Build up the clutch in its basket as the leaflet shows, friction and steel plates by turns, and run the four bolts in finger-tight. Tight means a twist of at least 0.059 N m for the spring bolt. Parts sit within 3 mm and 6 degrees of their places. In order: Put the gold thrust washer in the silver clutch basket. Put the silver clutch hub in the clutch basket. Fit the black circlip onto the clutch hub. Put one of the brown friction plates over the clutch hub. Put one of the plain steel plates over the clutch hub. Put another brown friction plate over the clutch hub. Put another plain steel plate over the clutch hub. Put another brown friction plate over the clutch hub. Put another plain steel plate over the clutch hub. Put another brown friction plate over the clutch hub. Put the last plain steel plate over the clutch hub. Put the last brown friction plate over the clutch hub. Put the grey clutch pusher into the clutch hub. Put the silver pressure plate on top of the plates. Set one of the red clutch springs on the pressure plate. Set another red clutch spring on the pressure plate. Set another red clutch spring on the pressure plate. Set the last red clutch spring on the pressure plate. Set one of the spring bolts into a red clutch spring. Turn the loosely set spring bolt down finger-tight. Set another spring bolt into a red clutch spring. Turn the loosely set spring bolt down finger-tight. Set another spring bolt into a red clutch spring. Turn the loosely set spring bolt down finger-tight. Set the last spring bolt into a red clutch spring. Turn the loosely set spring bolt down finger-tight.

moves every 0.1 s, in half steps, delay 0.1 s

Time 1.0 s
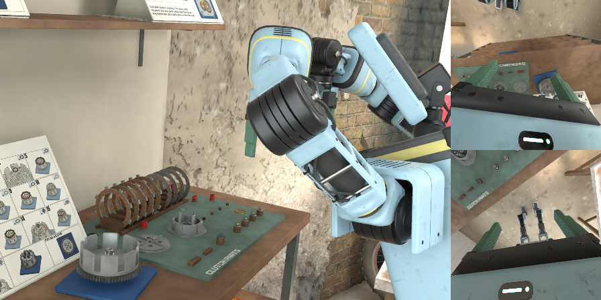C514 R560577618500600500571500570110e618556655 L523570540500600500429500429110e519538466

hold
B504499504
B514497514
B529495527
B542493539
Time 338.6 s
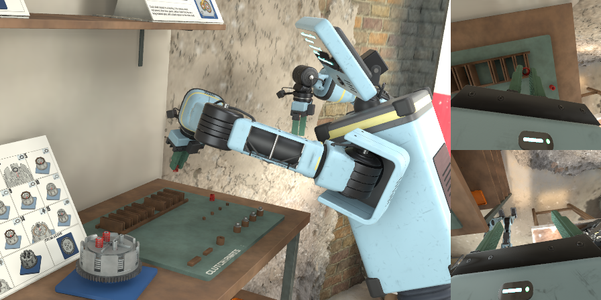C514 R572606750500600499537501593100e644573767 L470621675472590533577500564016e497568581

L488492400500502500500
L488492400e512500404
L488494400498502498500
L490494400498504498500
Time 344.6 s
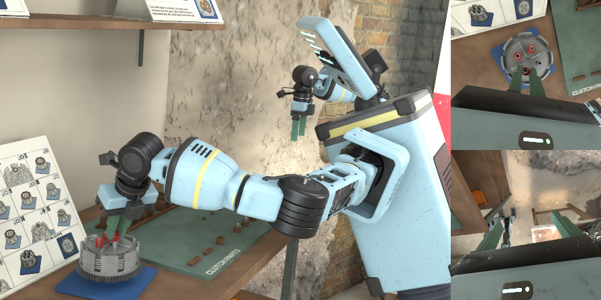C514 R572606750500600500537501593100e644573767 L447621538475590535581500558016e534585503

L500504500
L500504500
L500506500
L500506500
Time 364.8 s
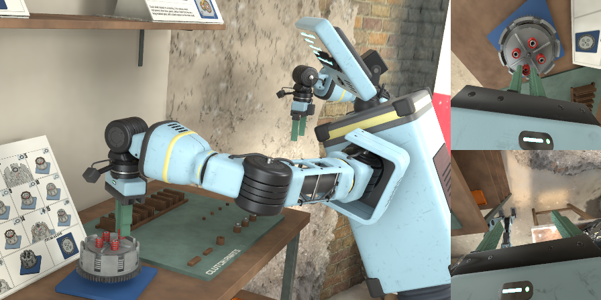C514 R572606750500600500537501593100e644572767 L450624547500600500449500586015e519581515

L500512500
L500512500
L500510502
hold
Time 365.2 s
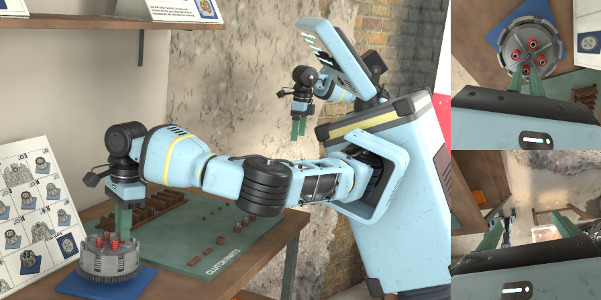C514 R572606750500600500537501593100e644572767 L450626547500600500449500586015e519581515

L500502500
hold
hold
hold
hold
hold
hold
hold
L500502498
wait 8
L500502500500498500514
L500502500500498500510
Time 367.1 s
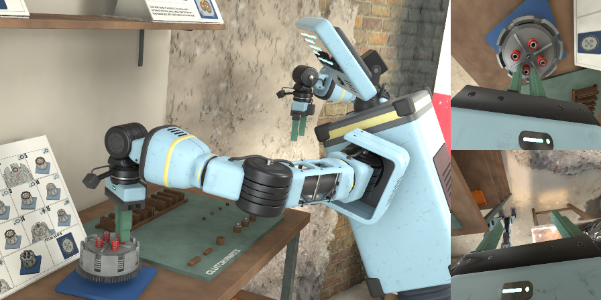C514 R572606750500600500537501593100e644572767 L450626547500600500449500586015e519581515

L500500500500500500500
hold
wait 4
L500498500
L500494500
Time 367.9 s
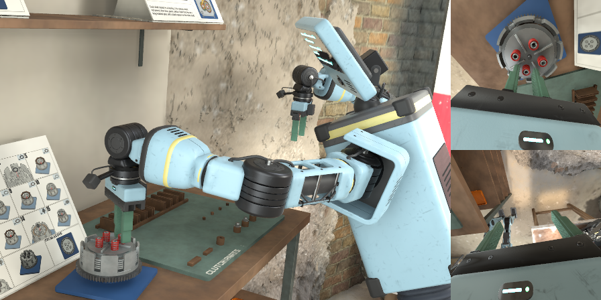C514 R572606750500600500537501593100e644572767 L450627547500600500448500586025e519581515

L500486500
L500480502
L504474506500502500500
L512470512500502500503
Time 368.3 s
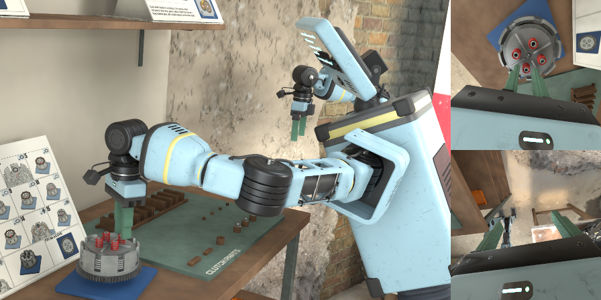C514 R572606750500600500537501593100e644572767 L450624547500600500448500586025e519581515

L527474527500506500500
L543482543500510500495
L559490559500514500500
L569494569500516500500
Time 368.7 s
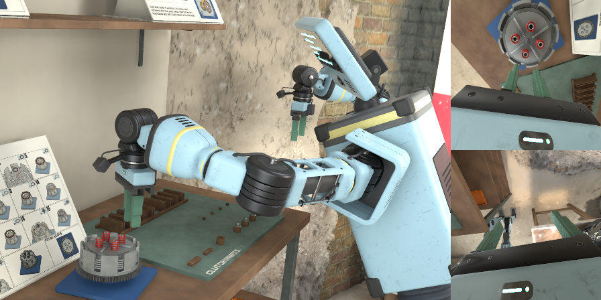C514 R572606750500600500537501593100e644572767 L454619551500600500451500587028e520580514

L572496574500516498500
L572496574500516498500e500492500
Re498506502 L572498576500516498500
L572500578502518498503
